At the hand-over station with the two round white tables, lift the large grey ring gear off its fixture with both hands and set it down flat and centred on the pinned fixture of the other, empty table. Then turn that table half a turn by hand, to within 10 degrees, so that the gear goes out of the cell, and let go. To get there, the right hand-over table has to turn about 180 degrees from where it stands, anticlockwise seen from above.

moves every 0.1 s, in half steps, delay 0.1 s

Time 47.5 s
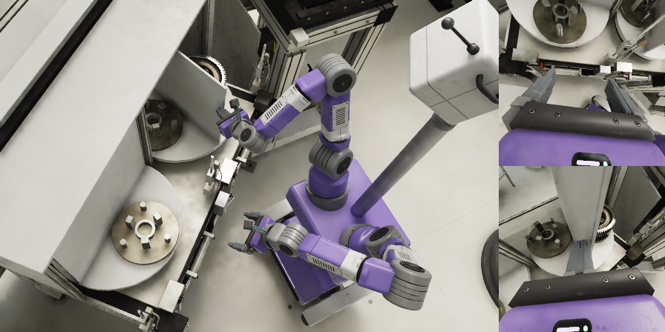C564 R509820456457551574580485557000e588750447 L529831355446577534544491590094e622758302

Re496506513
hold
Re496506515
hold
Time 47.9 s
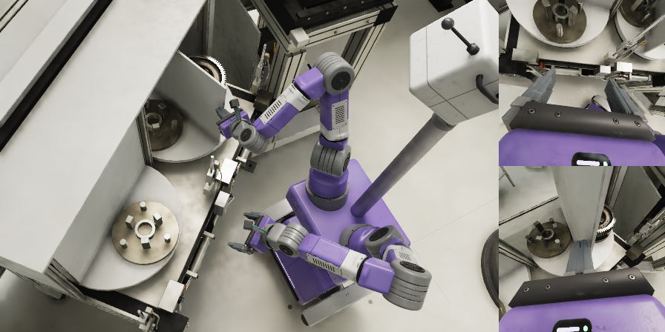C564 R509820456457551574580485557000e587751449 L529831355446577534544491590094e622758302

Re493510519
R500500502500500500500e490514526
Re488516528
Re487518533
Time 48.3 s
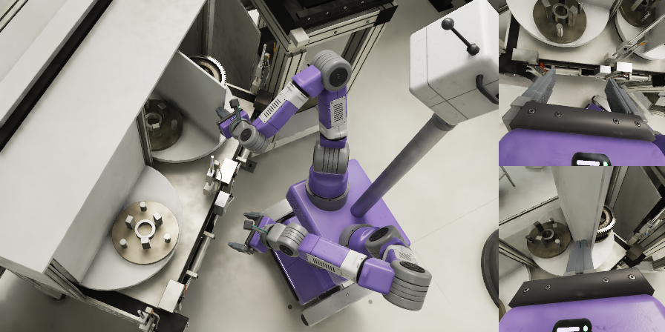C564 R509820456457551574580485558000e585754455 L529831355446577534543491590094e622758302

Re482526537
Re479532544
Re474540549
Re470548552
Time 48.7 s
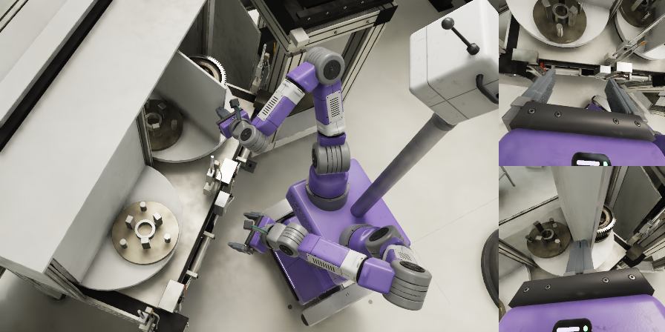C564 R509820456457552574580485558000e580761464 L529831355446577534544491590094e622758302

Re466554550
R500502500e465556544
Re476538526
hold
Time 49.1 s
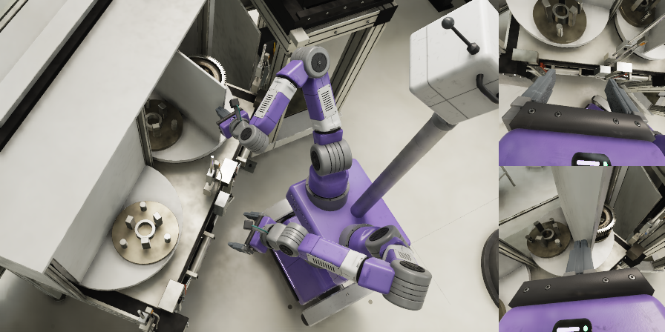C564 R509821456457552574580485558000e574772474 L529831355446577534543491590094e622758302

hold
R505498507
R510500513e521492505
R512502514500502500500e522486496
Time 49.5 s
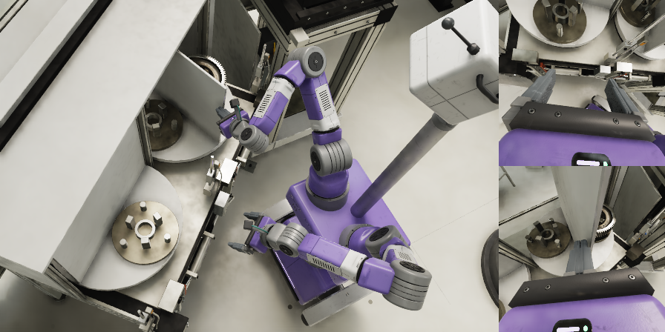C564 R510820457456552573580485558000e576771474 L529831355446577534544491590094e622758302

R513504516500506498500e517486493
R515506520500508498500e513488490
R518506523500510498500e511488492
Re508494497
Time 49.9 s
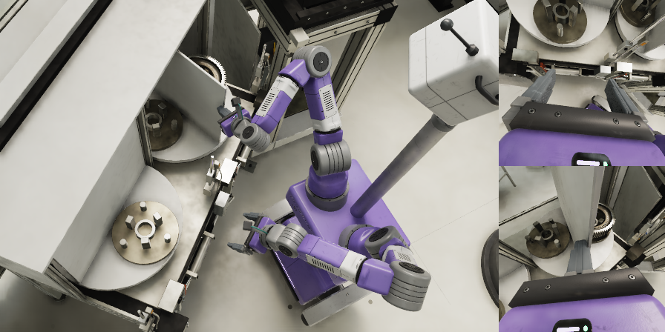C564 R510820457456552573580486558000e578768472 L528831355446577534543491590094e622758302

R518508523501510496500
hold
hold
R520508525e508496499
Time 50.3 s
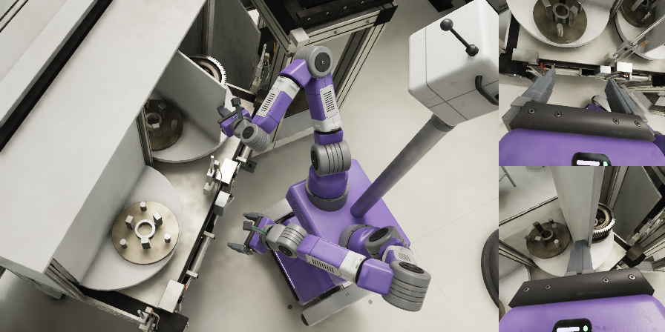C564 R510820457456552573580486558000e579768472 L528831355446577534543491590094e622758302

R523508529501512496500e511490494
Re513486490
R523508531e512486488
R525508530501514496500e511488490
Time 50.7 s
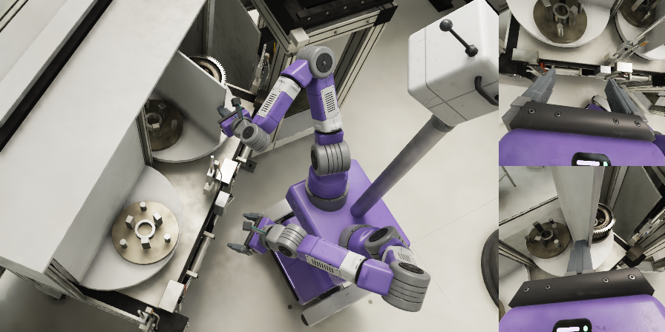C564 R510820457456552573580486558000e581765470 L528831354446577534543491590094e622758302

Re510488488
R525510530e510486488
R526510532e511488490
Re507492495
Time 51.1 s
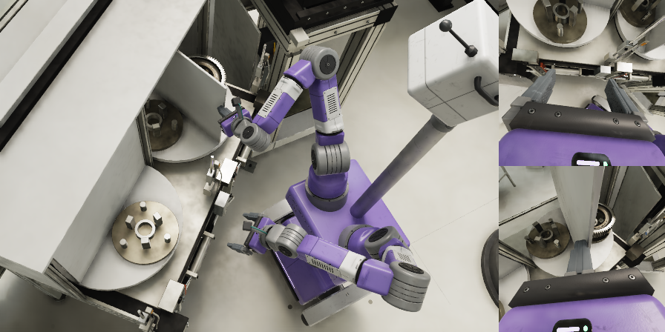C564 R510820457456552573580486558000e582763468 L528831354446577534543491590094e622758302

R526510532
R526510534
R528510534
R528510536503514493500
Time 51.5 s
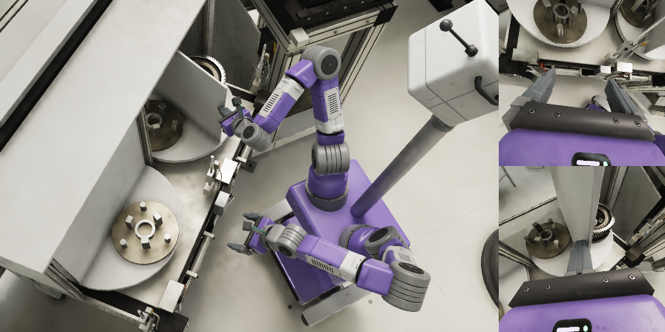C564 R511820457456551573580486558000e583763468 L528831354446577534543491590094e622758302

R528510538
R528510538
R531510540501516494500
R529510540
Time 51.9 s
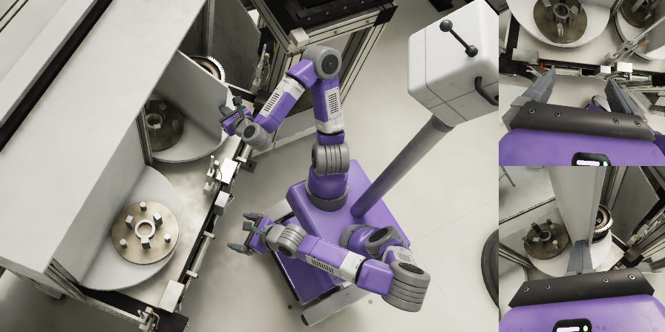C564 R512820459456551574580484558000e584763469 L528831354446577534543491590094e622758302

R529510540503514493500
R529510542
R529510542501514494500
R529510544501514494500
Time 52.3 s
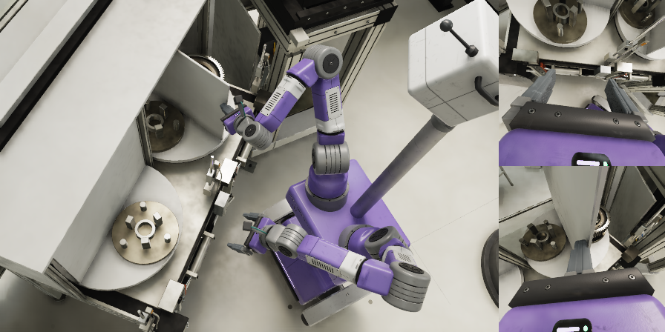C564 R513820460457551575580483558000e585764470 L528831354446577534543491590094e622758302

R530510546501514494500
R503500506500500500500
R500500500
hold
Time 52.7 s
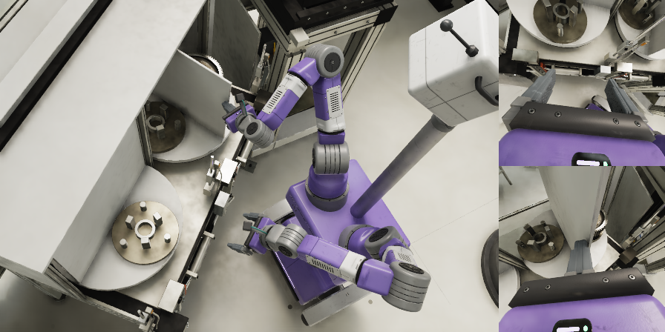C564 R514820462456551574579482559000e586764471 L529831355446577534544491590094e622758302

hold
hold
L497508529508506501483
L494520560516512501469
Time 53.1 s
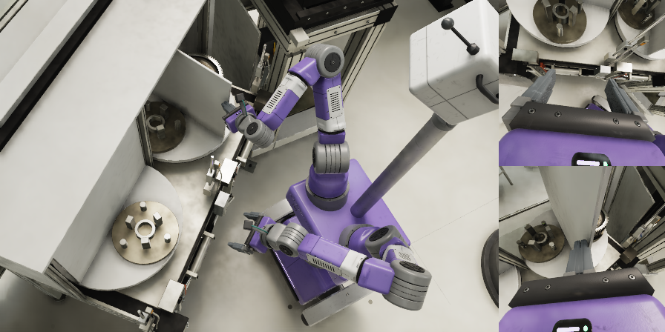C564 R514820462457551575579482558000e585764470 L529831356446576535544491589094e620759301

L497528584520518501500
L506530596524520500460
L515530603526522498462
L523530602524522496462
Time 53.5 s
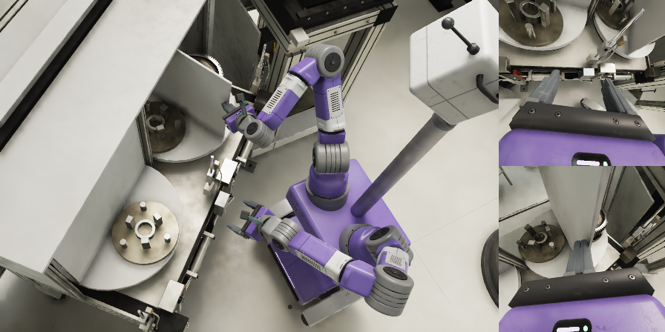C564 R514820462457551575580482558000e585764470 L529837375452569554556476580066e607767299

L533528600521522494500
L539528599519522495476
L542526596517520495500
L544526594516518497486
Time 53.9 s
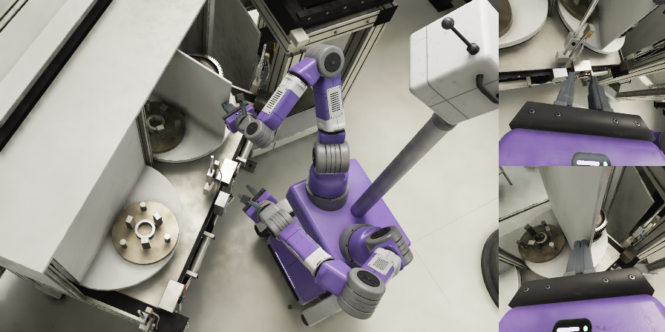C564 R514820462457551575580482558000e585764470 L536844397465561571567462564020e594776301

L541528593514516500500
L538530593512514502494
L526530595511510506500e453502583
L512532595512506512500e455502599
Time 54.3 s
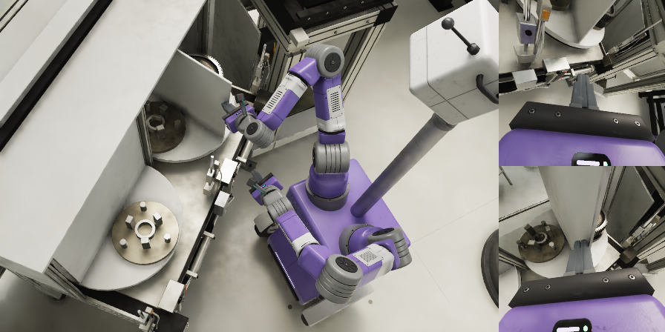C564 R514820462457551575580482558000e585764470 L546851421474552582574457551000e583778316

L487534591509500519500e462502616
L466534587506494523500
L446534578505490528500
L434530568503486530500
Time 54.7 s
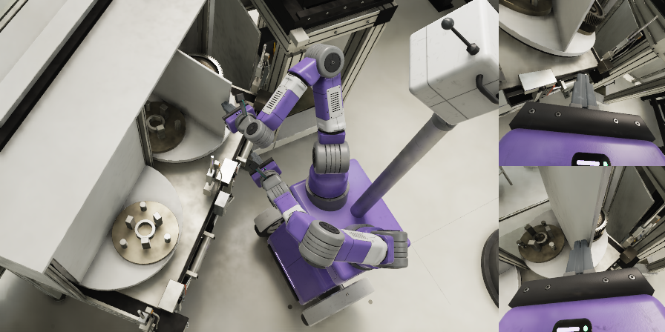C564 R514820462457551575580482558000e585764470 L541858439466543584579465550000e576780342

L430526556499484529500
L433522549496484525500
L441518546497488517500
L448514541498492511500
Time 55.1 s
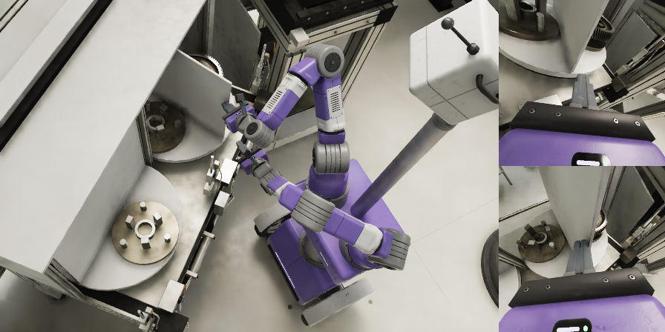C564 R514820462457551575580482558000e585764470 L527864451451536579579481558000e575787361

L451508534499494506500
L452504530
L454502528
L462500527
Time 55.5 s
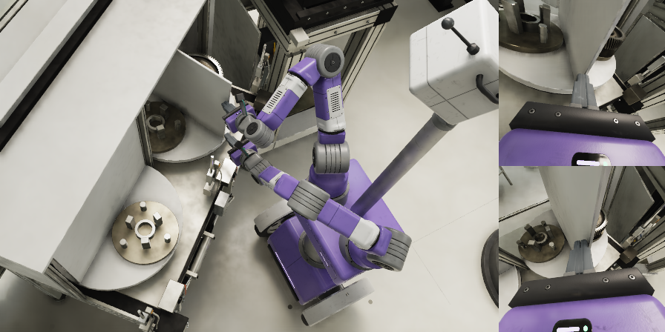C564 R514820462457551575580482558000e585764470 L515866460447534578578484561000e573794368

R503500504 L478500524
R505500507 L493500519
R506502511500504500500 L503500516500502500500
R507504515 L509500519500504500500
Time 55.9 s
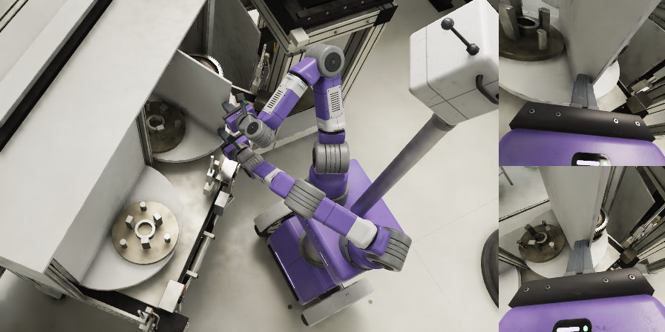C564 R514820462457551574579482558000e586764471 L512866463447534577578484561000e573796370

R507504515 L509500519
hold
R507504515
R507504515500506498500
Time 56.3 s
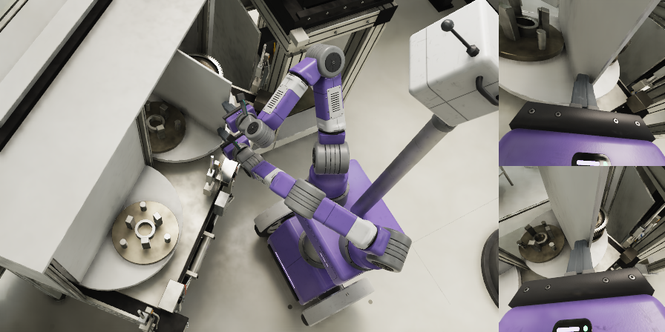C564 R514820462457551575579482558000e586764472 L512866463447535577578485560000e573796370

hold
hold
R509506521 L512500522502504500500
R512506524498508498500 L514500526e496510501
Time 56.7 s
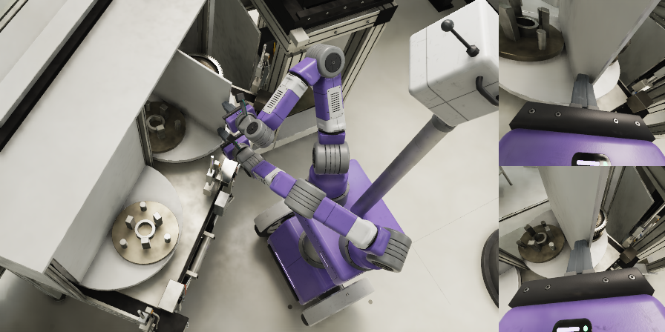C564 R514820462457551575580482558000e586764472 L512866463447535577578485560000e573796370

R513508528 L517500528500506500500e496510503
R515508530 L519500529
R515508532497508496500 L519502529
R515508532497510496500 L521502529502506498500
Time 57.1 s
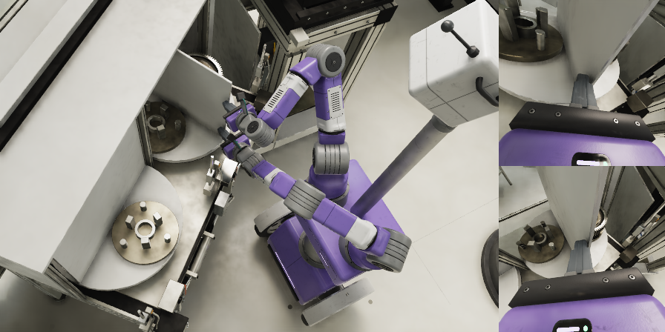C564 R515820463457551574580483558000e587765473 L513866464447535577579486560000e573796371

R515508532495508497500 L521502529
R516508534495506495500 L521502529500506498500
R518508536495506493500e514522526 L523502531500508498500
R519508540493508493500 L524502535
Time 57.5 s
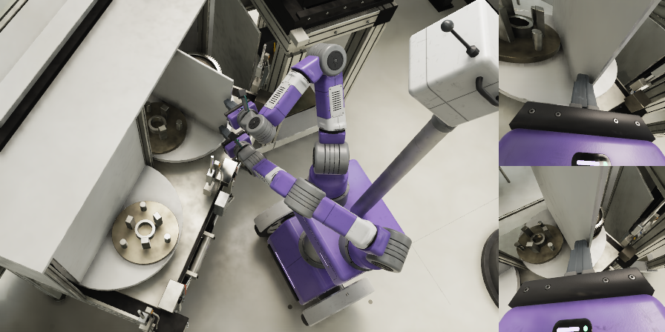C564 R516820465459555573580483558000e589768477 L514866466449535578579484559000e573797371

R519508543493506493500 L525502539499508496500
R520508545492504491500 L525502542499510496500
R520506547492504491500 L525502542
R518506546493504493500 L523502543501508496500
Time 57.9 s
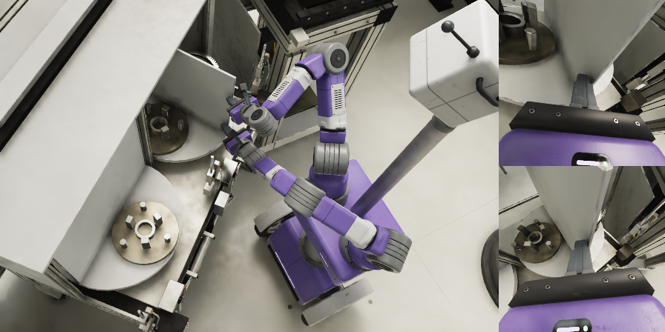C564 R518820468460560569578483560000e595773482 L516866470451536580580483557000e574798373

R518506548493504493500 L521502543501508496500e505510517
R516504548493502493500 L521502541499508496500e506508521
R517504552493502493500 L519502541499508496500e503512516
R517504554495504493500 L517502542501508496500
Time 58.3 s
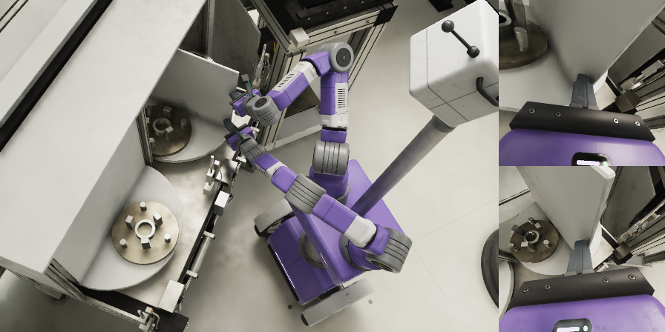C564 R521820473460565565576484563000e601779487 L518866475454537581581480555000e574800376

R515504556497504492500 L515502542499508496500
R516504558497504492500 L513504542499506496500
R514504559499504494500e527524514 L513504540501506496500
R514504559499504494500 L510504539
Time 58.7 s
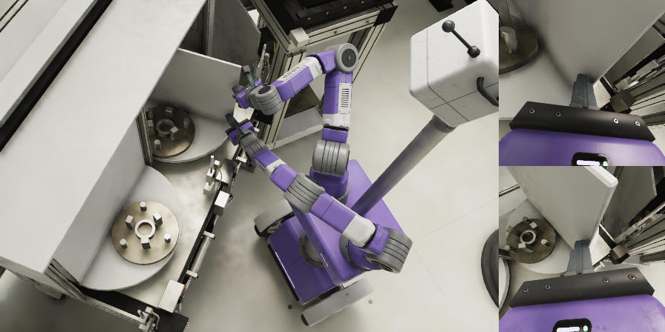C564 R523820480461569561573483566000e606784490 L520866481458537583582477552000e574804378

R512504559499504494500 L508504535499506496500
R512504559499504494500 L506504536499506496500
R510504559501502496500 L505504534499506496500
R510504561501502496500 L505504532
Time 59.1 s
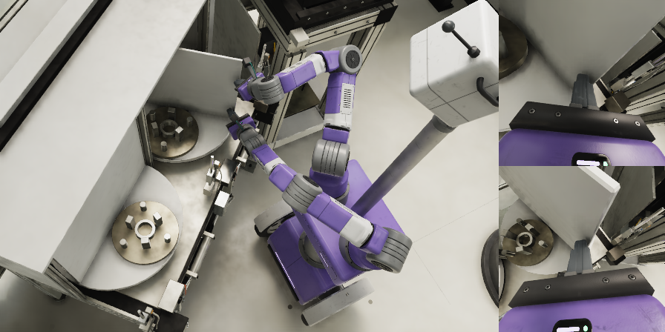C564 R524820487461572558570482569000e611787492 L521866488463538585584474548000e573809380

R508506562501504496500 L511498516500502498500
R506506564501504496500e515516508 L519492495
R504508564501504496500e513518508 L523484470
R503508566501504496500e513516506 L527482455
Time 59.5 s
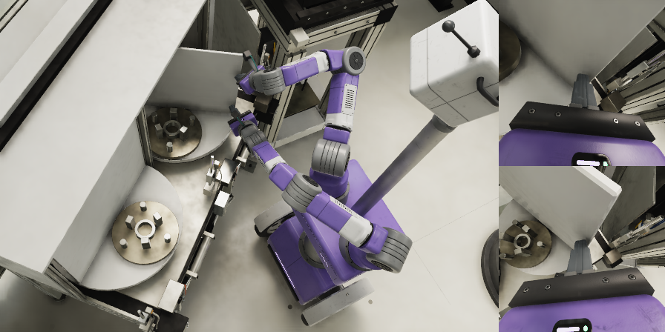C564 R525820491461574555567482572000e614791493 L524864487464538585584474547000e574803378

R501510569503502495500 L527484445
R499510569503502495500 L527484441498500498514
R495510570504502497500 L529486432497500496509
R493512568504502497500 L532488422495500495516
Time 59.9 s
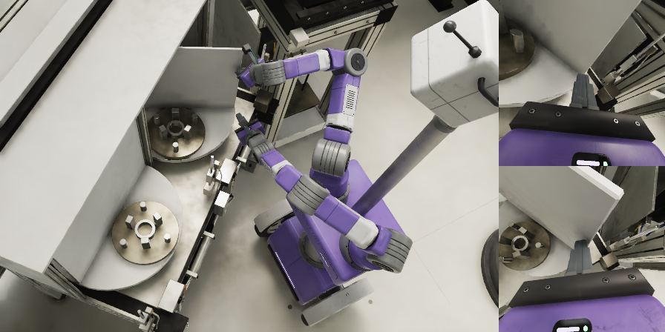C564 R525820498460575553563481575000e617793494 L532859471464539585584473548000e576789369

R491512566504502499500 L532490412495500493500
R488512565504500499500 L531492406494500491516e517444430
R486512563504500499500 L529492404492500491500e521448428
R486512561504500499500 L529490404492498491525e521456420
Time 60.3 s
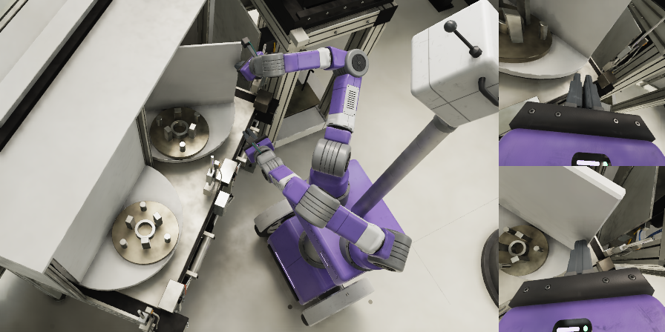C564 R524820505459575552560480577000e618795494 L539856450465544583582471550021e579777354

R484512561504498499500 L525490403492498491500
R481510560504496499500 L520486401491496493510
R479510560504498501500e493518507 L512484399489494494500
R477510558507498503500 L502480400487492494512
